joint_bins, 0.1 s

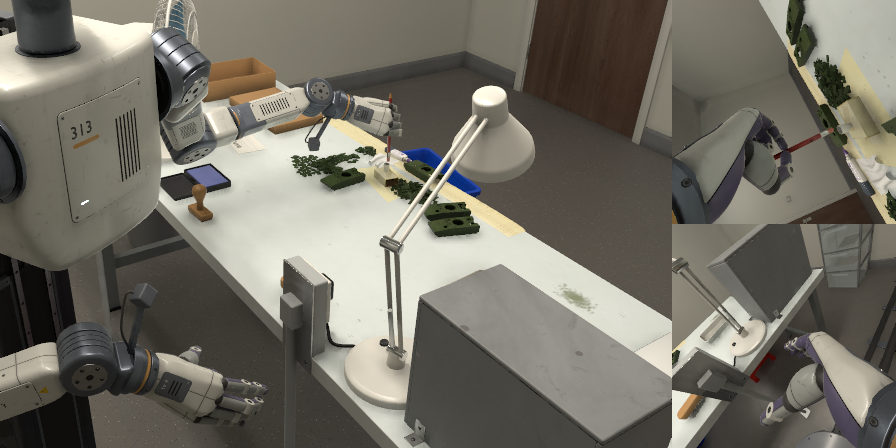R joints -18 33 -34 137 17 -44 77, 313 -5 103, -4 86 -52, 98 -8 -20, 96, tips 15 -12 123, 21 106 124, 4 106 125, -13 107 122, -28 104 102. L joints -32 36 69 75 86 -34 -122, 203 875 135, 18 89 -42, -98 21 1, 0, tips 18 -34 107, 19 -52 108, 6 -44 67, -10 -41 60, -21 -40 55. Torso joints 698. Base. Camera 806 -723 870, -36 78 -51, 90 44 4

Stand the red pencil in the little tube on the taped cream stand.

128 128 128 128 128 128 128 255 128 128 128 128 128 128 128 128 128 128 128 128 128 128 128 130 128 127 126 128 129 124 0 128 128 128 128 128 128 128 128 128 128 128 128 128 128 128 128 128 128 128
